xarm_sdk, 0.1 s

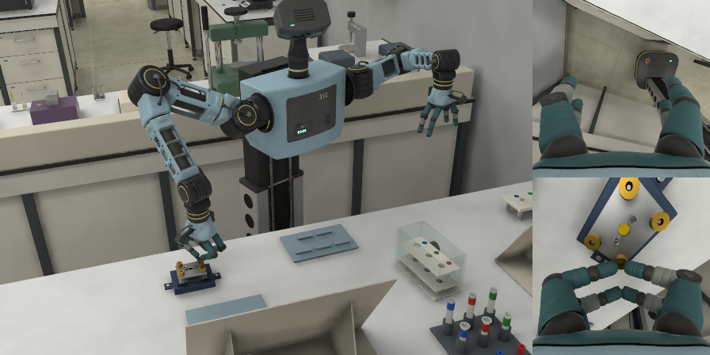R 213 -468 49, -1 4 -100, -94 -34 0, 6, tips 19 -11 109, 19 11 109, -19 7 108, -19 -6 108. L 278 403 211, 0 0 -100, 0 -100 0, 112, tips 19 66 131, 19 -66 131, -19 -66 131, -19 66 131. Base. Camera 1361 -1053 988, -72 50 -48, 59 81 -4
right.set_servo_cartesian([213.1, -467.6, 48.8, 180.0, 2.2, -70.1])
right.set_gripper_position(45)
right.move_thumb(18.6, -11.2, 108.6)
right.move_index(18.6, 10.9, 108.6)
right.move_middle(-18.6, 6.5, 107.7)
right.move_ring(-18.6, -6.2, 107.8)
left.set_servo_cartesian([278.3, 402.6, 210.9, -180.0, 0.1, 0.0])
left.set_gripper_position(850)
left.move_thumb(18.6, 66.1, 131.0)
left.move_index(18.6, -66.1, 131.0)
left.move_middle(-18.6, -66.1, 131.0)
left.move_ring(-18.6, 66.1, 131.0)
base.move(0.0, 0.0, 0.0)

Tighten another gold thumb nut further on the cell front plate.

right.set_servo_cartesian([215.0, -466.8, 47.7, 179.9, 2.2, -78.6])
right.set_gripper_position(0)
right.move_thumb(18.6, -7.2, 106.5)
right.move_index(18.6, 3.9, 104.6)
right.move_middle(-18.6, 2.5, 104.7)
right.move_ring(-18.6, -2.2, 104.7)
left.set_servo_cartesian([278.3, 402.4, 211.1, -179.9, 0.1, 0.0])
base.move(-0.1, 0.0, 0.0)
